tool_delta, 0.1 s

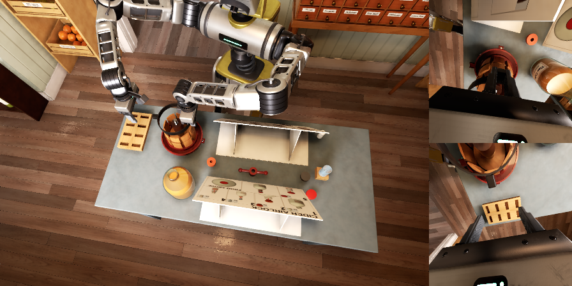R -368 839 492, 1 100 0, -15 0 -99, 76. L -142 876 459, 1 100 0, -16 0 -99, 16. Base. Camera 1922, -6 92 38, 100 7 0

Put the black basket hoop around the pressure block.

R500500500 L499500523500499500484 B500500500
